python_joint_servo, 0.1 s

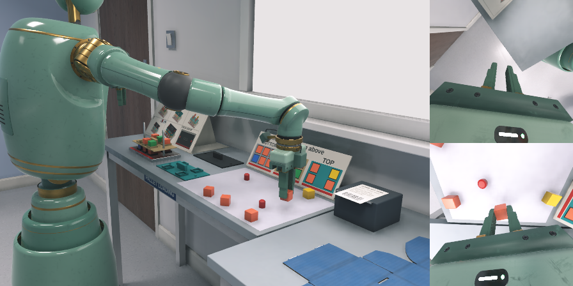R joints 58 75 -56 60 114 -92 -98, 435 -653 52, 1 1 -100, 96 29 1, 24. L joints 96 84 -88 121 121 -105 20, 402 400 156, 1 0 -100, -77 -64 -1, 20. Torso joints 254. Base. Camera -283 -1366 441, 55 80 -25, 83 -56 0
right.servo_j([1.010, 1.317, -0.978, 1.041, 1.982, -1.609, -1.714])
right.gripper.move(0.024)
left.servo_j([1.671, 1.468, -1.528, 2.106, 2.110, -1.838, 0.347])
left.gripper.move(0.020)
torso.move(0.254)
base.move(0.000, 0.000, 0.000)

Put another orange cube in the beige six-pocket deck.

right.servo_j([1.070, 1.387, -0.954, 1.164, 2.041, -1.749, -1.582])
right.gripper.move(0.016)
